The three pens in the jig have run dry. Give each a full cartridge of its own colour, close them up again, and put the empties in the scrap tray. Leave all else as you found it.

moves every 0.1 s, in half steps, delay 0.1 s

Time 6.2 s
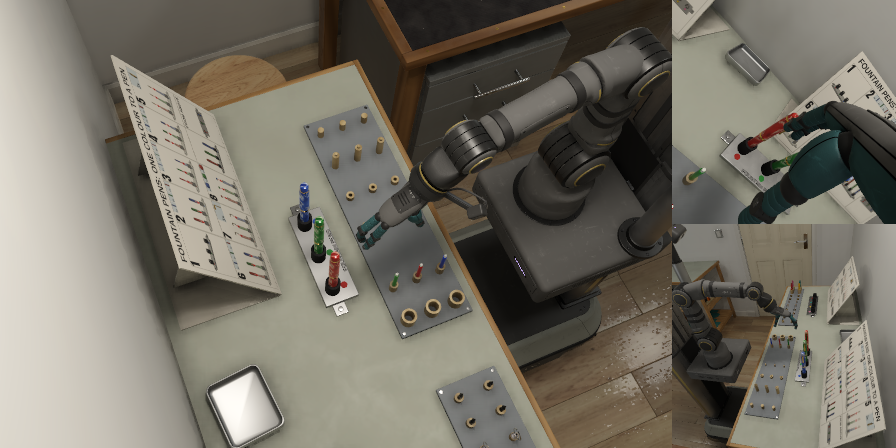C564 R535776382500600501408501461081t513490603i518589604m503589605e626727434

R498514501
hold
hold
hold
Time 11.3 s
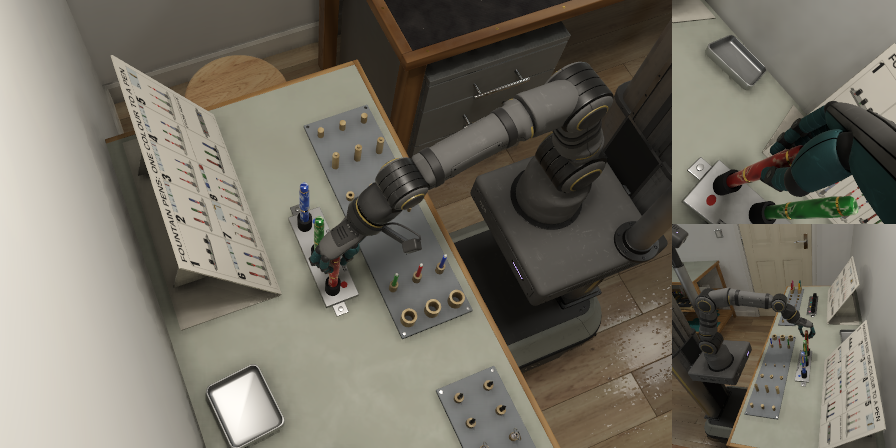C564 R512788374500600501408501461014t513526604i518551606m503554605e604736424

Rt501517495i499491496m500493498
Rt501513496m500495498
Rt501515494i500490496m501493497
Rt501518493i500489496m501492497
hold
R499498504
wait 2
Rt501521491i498488495m500491496
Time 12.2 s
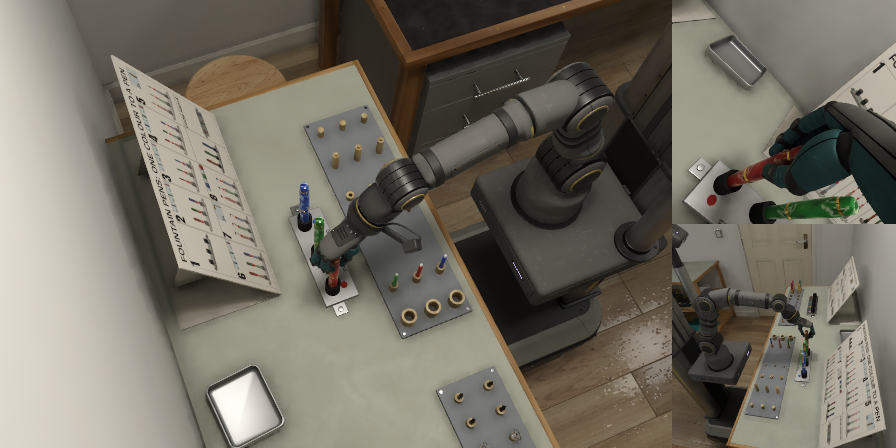C564 R512788373500600501408501461009t514530604i518549604m503552605e604735424

R499496504t501524489i498486494m500489495
Rt502525488i499485493
R499492504i499485493
R499490504
hold
R498488506
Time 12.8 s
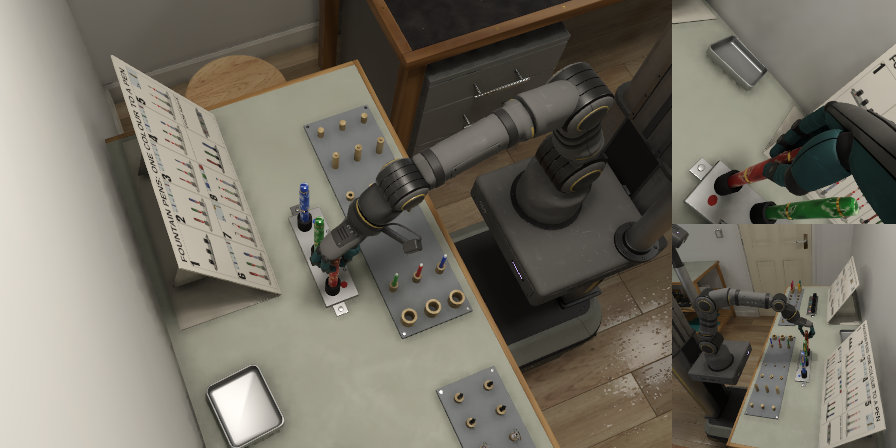C564 R513788373501600501408501460007t514530603i517548604m502552605e604735424

R498486506t499522489m502488494
R498488506t498517492i500487495m501490496
R498490508
R498490508t498515492m500490496
